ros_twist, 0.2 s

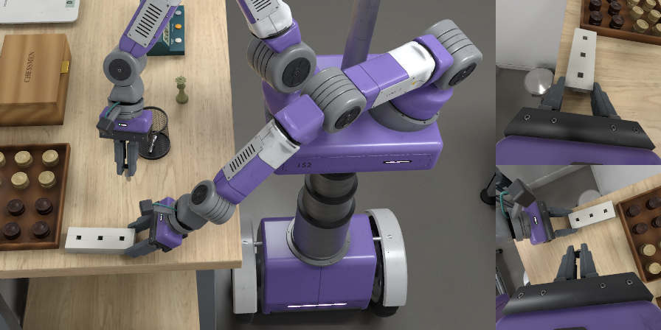R 207 -496 149, 42 -8 -91, -18 -98 0, 12. L 301 -491 21, -5 -74 -67, -100 7 0, 49. Camera 1017 -335 1251, -59 6 -81, 6 100 3

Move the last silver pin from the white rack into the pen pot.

right_twist: {linear: {x: -0.212, y: 0.047, z: 0.043}, angular: {x: 0.00, y: 0.04, z: -0.12}}
right_gripper: {position: 0.000}
left_twist: {linear: {x: 0.000, y: 0.000, z: 0.000}, angular: {x: 0.00, y: 0.00, z: 0.00}}
left_gripper: {position: 0.039}
